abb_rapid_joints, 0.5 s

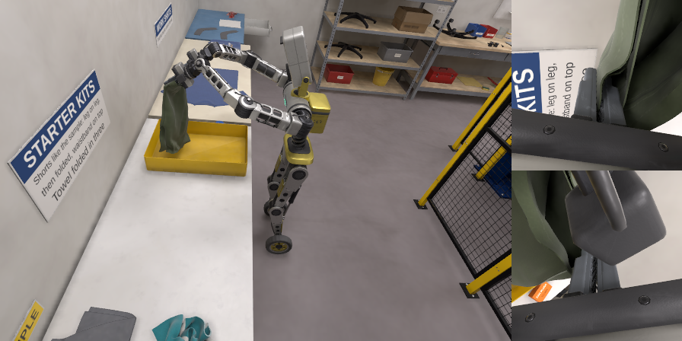R joints 107 19 -78 67 63 -65 -40, 676 -63 1334, 83 20 -52, 54 -7 84, 4. L joints 105 4 -76 45 53 -67 -51, 724 56 1315, 84 -2 -54, -54 7 -84, 4. Torso joints 487. Base. Camera 379 1373 2010, -8 -72 -68, -99 2 11
T_ROB_R: MoveAbsJ [107.4,19.0,-78.0,67.1,63.5,-64.9,-39.6], vmax, fine, tool0;
T_ROB_R: g_MoveTo 3.8;
T_ROB_L: MoveAbsJ [105.3,4.3,-76.4,44.7,53.5,-66.6,-51.4], vmax, fine, tool0;
T_ROB_L: g_MoveTo 3.6;
Set_torso [486.9];
Set_base [0.0,0.0,0.0];

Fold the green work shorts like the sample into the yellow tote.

T_ROB_R: MoveAbsJ [106.4,21.2,-78.5,72.8,61.6,-65.7,-35.7], vmax, fine, tool0;
T_ROB_R: g_MoveTo 1.0;
T_ROB_L: MoveAbsJ [103.8,8.0,-77.0,52.8,51.8,-68.3,-47.2], vmax, fine, tool0;
T_ROB_L: g_MoveTo 4.8;
